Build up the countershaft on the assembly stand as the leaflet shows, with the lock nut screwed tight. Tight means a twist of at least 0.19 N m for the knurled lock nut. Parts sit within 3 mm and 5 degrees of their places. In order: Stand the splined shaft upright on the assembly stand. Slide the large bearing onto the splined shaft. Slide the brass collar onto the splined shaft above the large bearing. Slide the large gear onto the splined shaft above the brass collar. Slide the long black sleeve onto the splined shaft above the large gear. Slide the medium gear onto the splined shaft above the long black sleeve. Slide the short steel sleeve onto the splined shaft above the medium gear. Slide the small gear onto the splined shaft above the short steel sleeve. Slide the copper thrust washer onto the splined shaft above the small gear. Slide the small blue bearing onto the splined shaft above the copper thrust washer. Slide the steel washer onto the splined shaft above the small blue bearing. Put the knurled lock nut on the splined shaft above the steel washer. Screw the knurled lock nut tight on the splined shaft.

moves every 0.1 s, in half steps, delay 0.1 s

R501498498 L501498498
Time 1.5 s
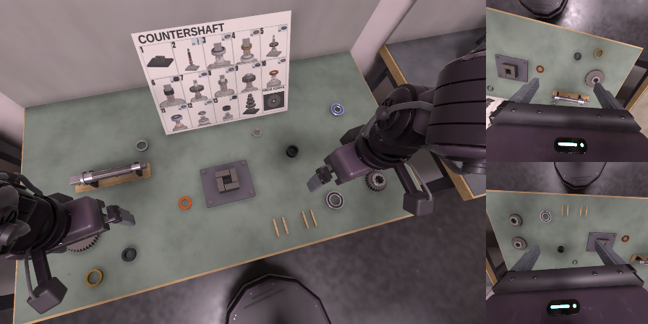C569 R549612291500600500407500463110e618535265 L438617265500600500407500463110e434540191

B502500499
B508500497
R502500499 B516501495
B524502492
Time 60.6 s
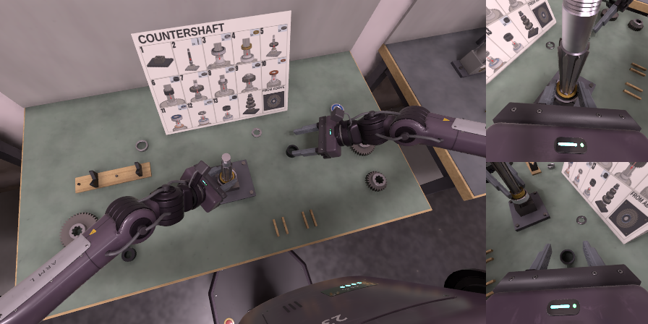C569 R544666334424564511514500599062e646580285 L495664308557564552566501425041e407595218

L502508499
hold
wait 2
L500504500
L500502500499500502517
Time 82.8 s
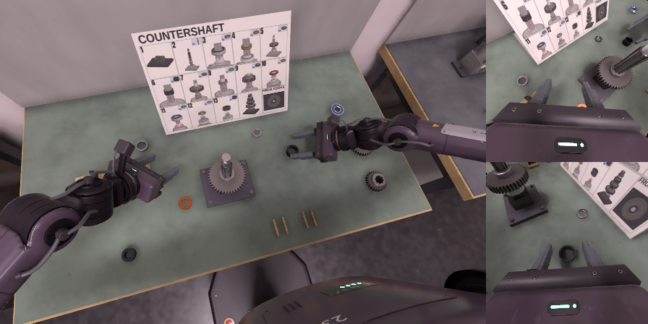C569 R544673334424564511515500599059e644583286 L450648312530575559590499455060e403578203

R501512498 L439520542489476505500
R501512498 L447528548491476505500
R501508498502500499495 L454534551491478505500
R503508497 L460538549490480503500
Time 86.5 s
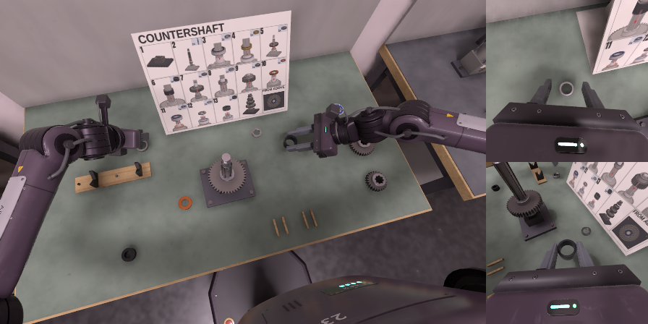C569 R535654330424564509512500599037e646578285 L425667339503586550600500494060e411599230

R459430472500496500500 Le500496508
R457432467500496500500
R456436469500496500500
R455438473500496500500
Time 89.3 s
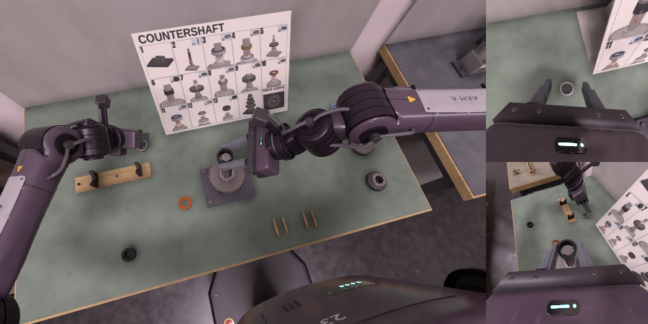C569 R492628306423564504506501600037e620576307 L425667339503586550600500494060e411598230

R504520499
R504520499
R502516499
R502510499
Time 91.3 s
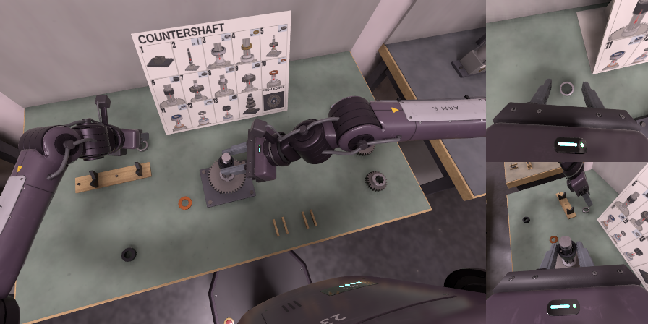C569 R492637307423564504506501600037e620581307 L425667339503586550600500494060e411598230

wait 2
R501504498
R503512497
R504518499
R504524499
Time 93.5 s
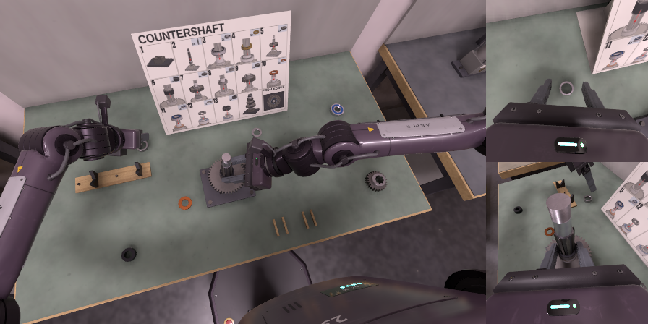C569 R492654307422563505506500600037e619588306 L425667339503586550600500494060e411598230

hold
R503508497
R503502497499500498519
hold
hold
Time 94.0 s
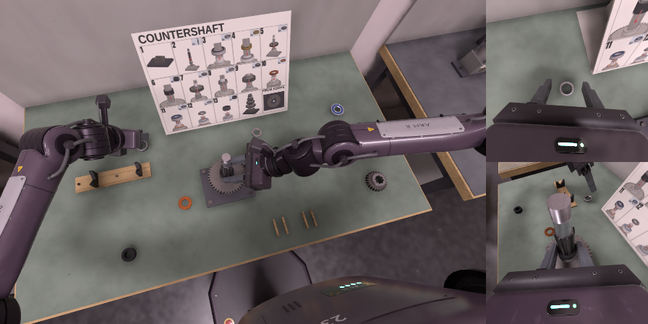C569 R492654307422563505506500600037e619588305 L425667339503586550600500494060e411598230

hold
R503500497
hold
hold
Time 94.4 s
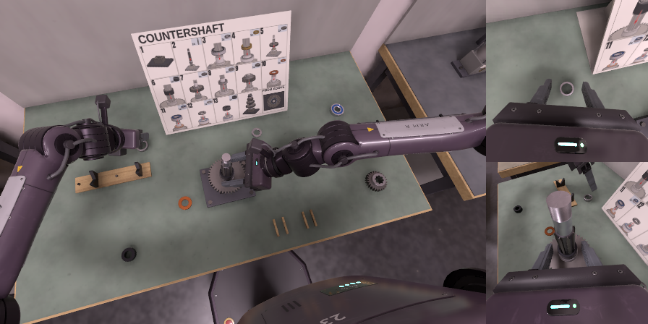C569 R492654306423563504506500600056e619588306 L424667339503586550600500494060e411598230

hold
hold
R515498500
R527494501
R541488499
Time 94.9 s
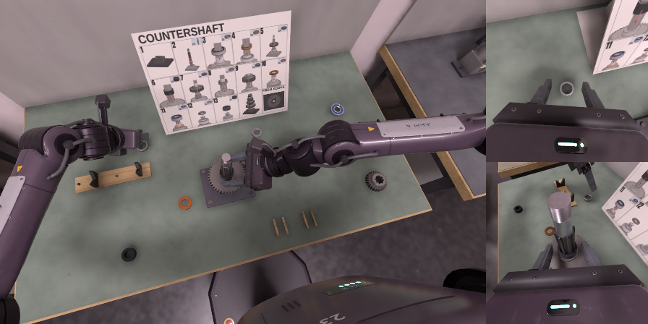C569 R494654307423563504506500600056e622588304 L424667339503586550600500494060e411598230

R551484496500500500505
R559482494
R565480494500500500506
R567474493
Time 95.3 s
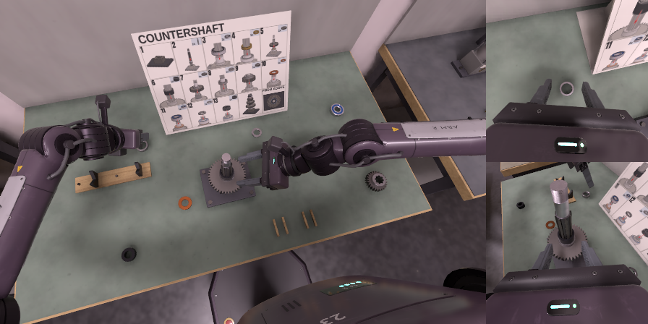C569 R505651306423563504506500600056e633583297 L425667339503586550600500494060e411598230

R564470490500500500507
R554476491
R541486497
R520494498
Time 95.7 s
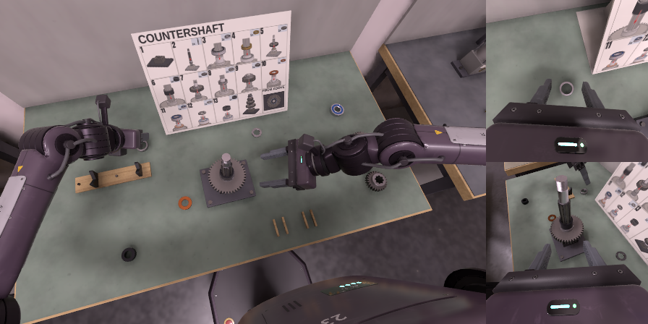C569 R518645305423563505506500600064e644578288 L425667339503586550600500494060e411598230

R506498498
hold
hold
R517502508500504500500
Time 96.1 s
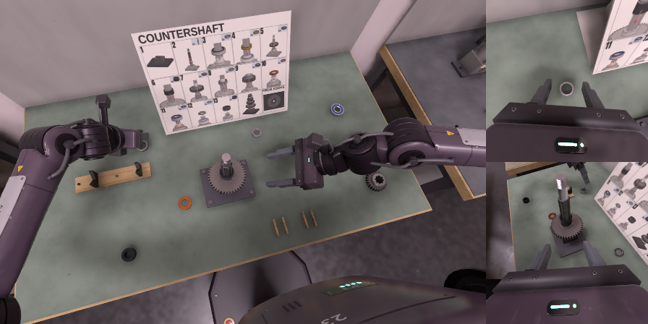C569 R520645305423564504506500600064e644578287 L425667339503586550600500494060e411598230

R537506519500508500500
R556510530499512498500
R567512537499516498500
R572512540499518498500
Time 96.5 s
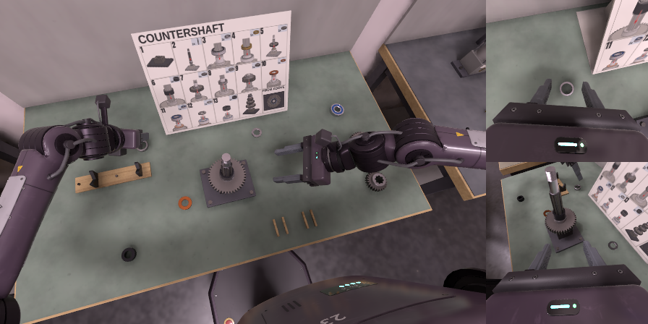C569 R529647310424564510513501599064e650576279 L425667339503586550600500494060e411598230

R574510541499518498500
R574510539499518498500
R573510537499518496500
R575514537501518496500
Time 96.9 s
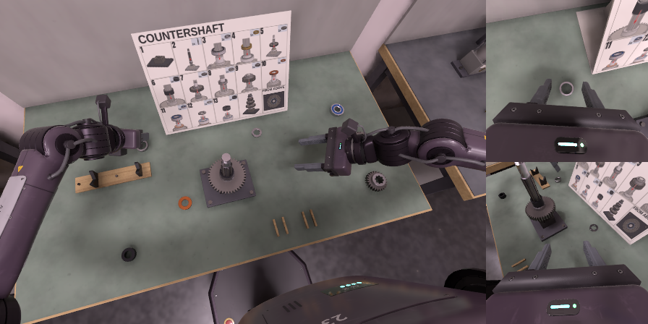C569 R545649320427566520527501596064e656573269 L425667339503586550600500494060e411598230

R575520537501518498500
R575520537499518498500
R577518536499518498500
R578518534499518498500
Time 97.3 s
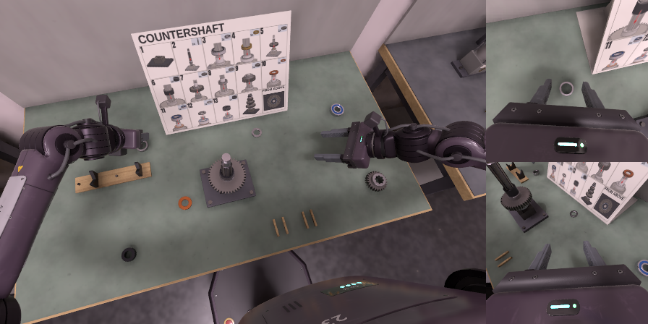C569 R562653329432567529540500592064e658570262 L425667339503586550600500494060e411598230

R581520527499518496500
R579524523499518496500
R578526519499518498500e505500482
R576524520499518498500
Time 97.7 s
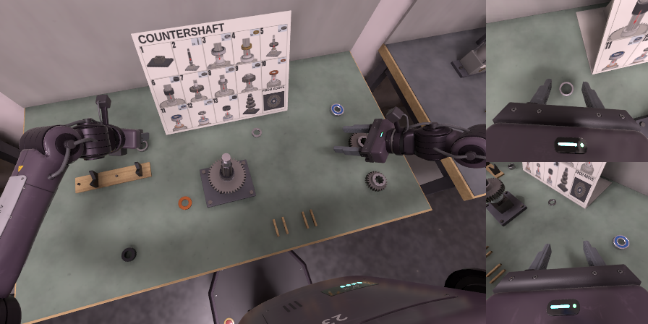C569 R579659335438569538552500585064e660568256 L425667339503586550600500494060e411598230

R575520522499516498500
R575520522499516498500
R574522518498516499500
R561518516499514498500
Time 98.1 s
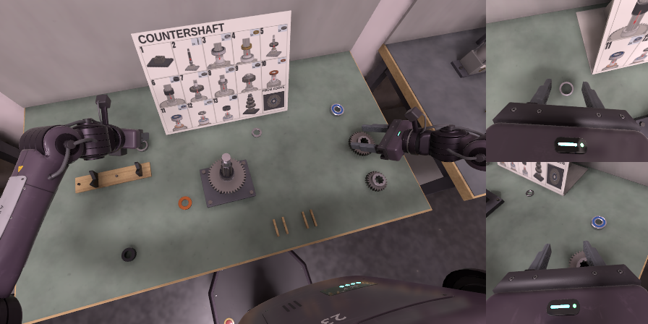C569 R596664340444570545563500578064e660567254 L425667339503586550600500494060e411599230

R541512511499510498500
R520504505499506498500
hold
hold
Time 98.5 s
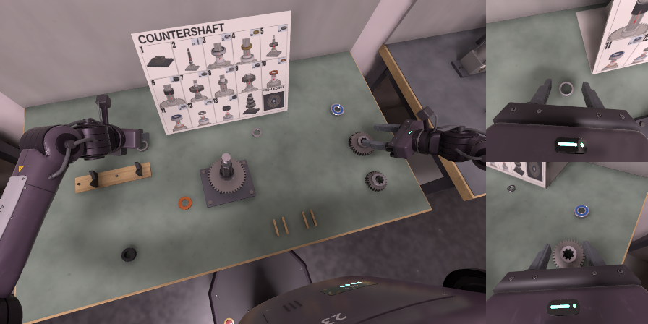C569 R604666343448571548568500574064e660567254 L425667339503586550600500494060e411599230

hold
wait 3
R498498499
hold
hold
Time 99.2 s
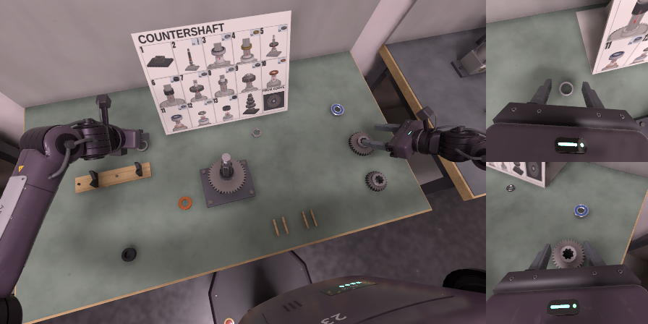C569 R604666343448571548568500574064e660567254 L425667339503586550600500494060e411599230

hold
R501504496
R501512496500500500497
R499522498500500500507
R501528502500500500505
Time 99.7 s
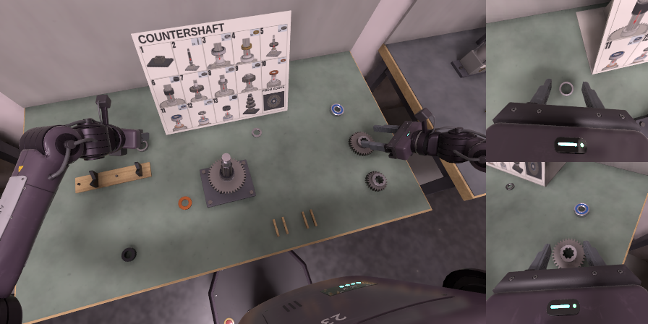C569 R604669343448571548568500574064e660568256 L425667339503586550600500494060e411599230

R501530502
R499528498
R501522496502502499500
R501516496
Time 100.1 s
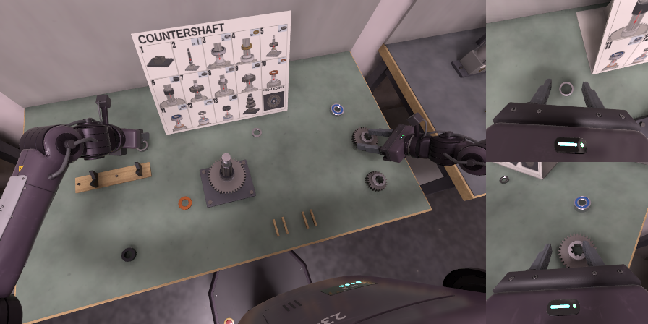C569 R604674343448570549568499573059e659570259 L425667339503586550600500494060e411599230

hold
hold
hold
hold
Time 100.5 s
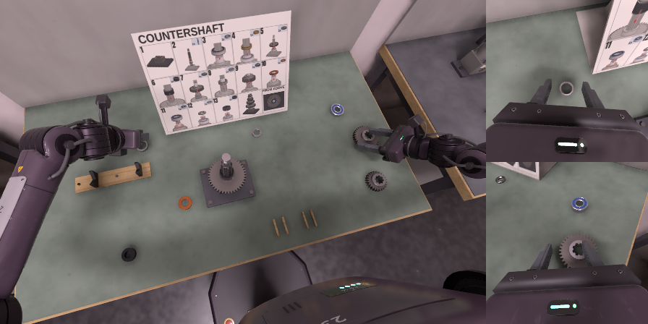C569 R605675344449569551569497573059e659570259 L425667339503586550600500494060e411599230

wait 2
R494510487
R494504487492498502505
R492496488
R497488490494500502504
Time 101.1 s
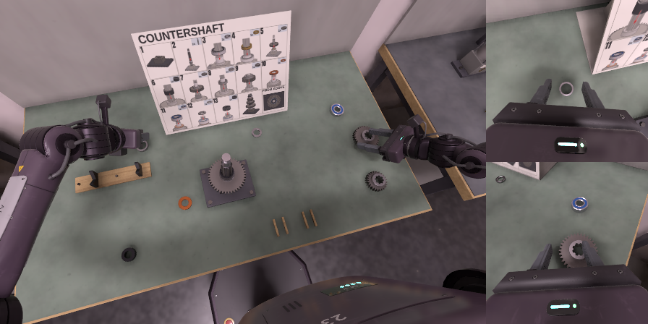C569 R604674343449570549568498573059e659570259 L425667339503586550600500494060e411599230

R497480497
R498476499
R499482498
R500486500
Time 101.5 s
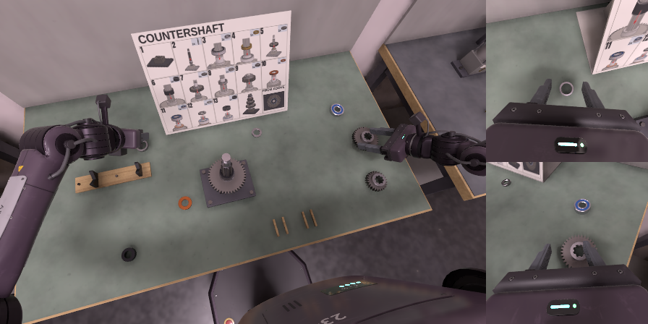C569 R604671343448571548568500573063e660569257 L425667339503586550600500494060e411599230

hold
hold
hold
R503500503500500500504
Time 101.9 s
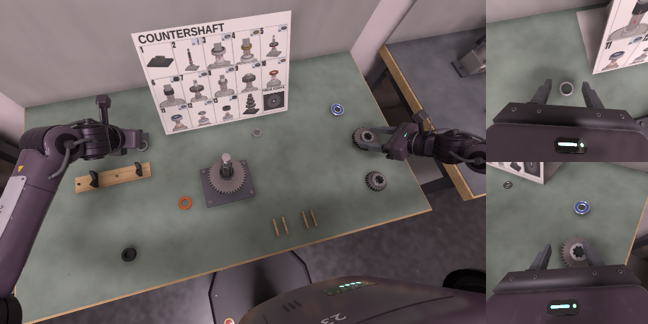C569 R604670343448571548568500573063e660568256 L425667339503586550600500494060e411599230

R509502508
R514504513502502499500
R519506515
R516504512500502500497
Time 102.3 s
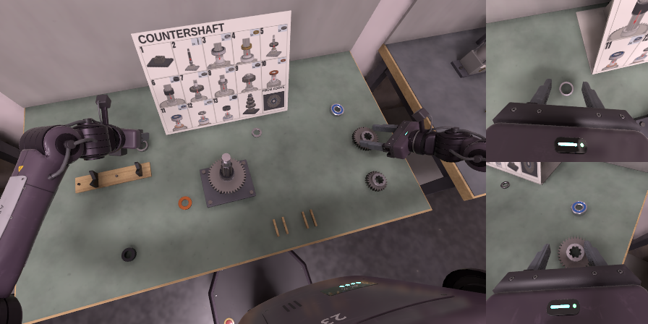C569 R606671345449571549569500573067e659569258 L425667339503586550600500494060e411599230

R511500509
hold
R502498499
hold
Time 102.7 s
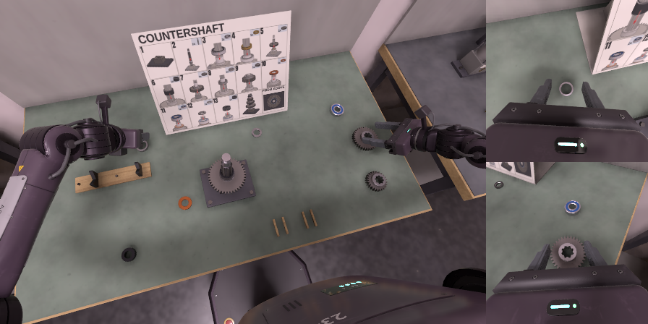C569 R608671347449571549569500572064e659570259 L425667339503586550600500494060e411599230

hold
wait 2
R499502498
R499506498500500500503
R497510497
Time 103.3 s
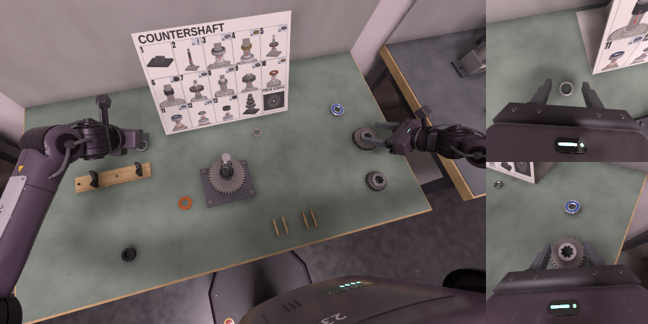C569 R608672347449571549569500572064e659570259 L425667339503586550600500494060e411599230

R497514497501500502497
R498514499
R499512498500500500493
R499510498
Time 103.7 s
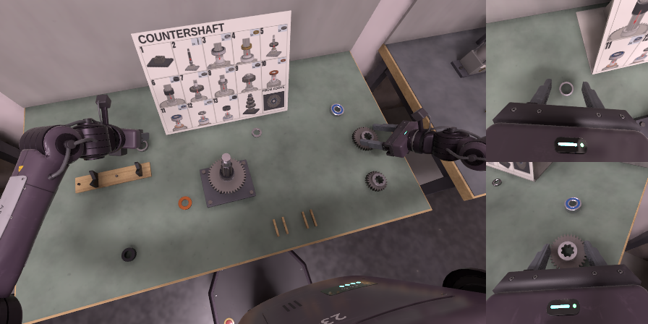C569 R608675347448570549569500572067e658571261 L425667339503586550600500494060e411599230

R498508499
hold
hold
hold
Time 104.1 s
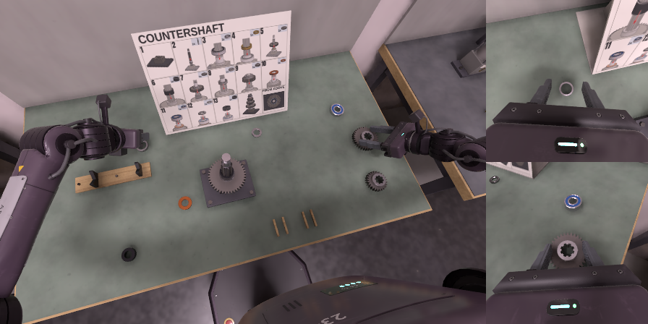C569 R608676347448570549569500572060e658572262 L425667339503586550600500494060e411599230

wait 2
R499500496500500500460
R499500496500500500460
R499500496500500500460
R499498498500500500460
R499498496500500500460
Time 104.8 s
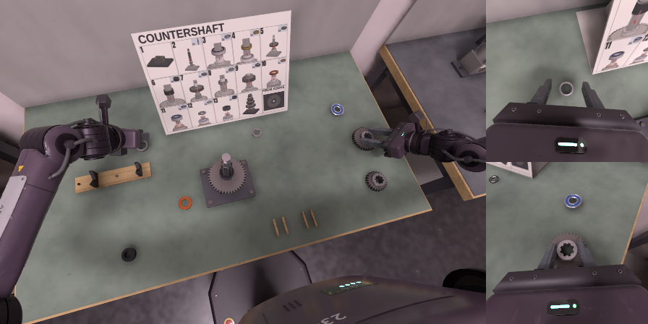C569 R608677347449570549569500572042e658572262 L425667339503586550600500494060e411599230

R499498496500500500490
R499498496500500500490
R499498496500500500490
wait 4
R498488499
R496474499
R493450506
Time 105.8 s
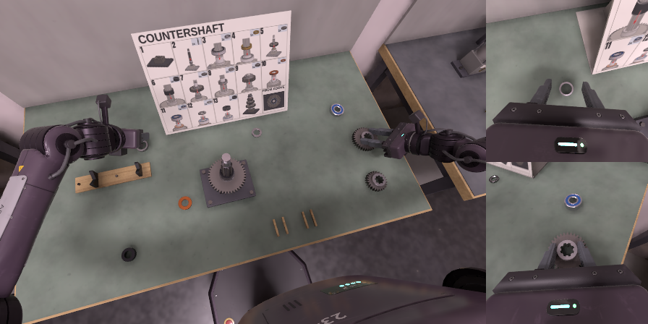C569 R608676347449571548569501572041e659571261 L425667339503586550600500494060e411599230

R490438503502498499500
R471436494502492499500
R450444485502486501500
R433452484501482502500
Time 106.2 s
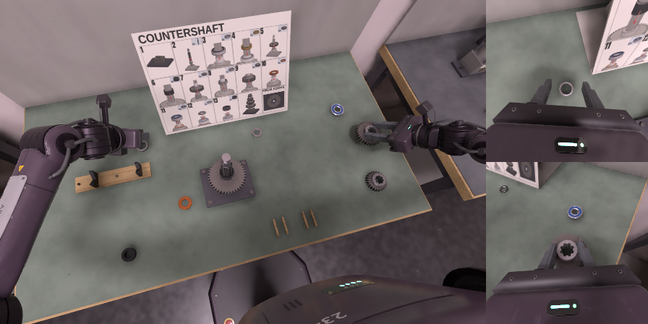C569 R603664347447571547566500575041e660568256 L425667339503586550600500494060e411599230

R423460485500480500500
R418462482502478499500
R421460477501478502500
R422460475501480502500
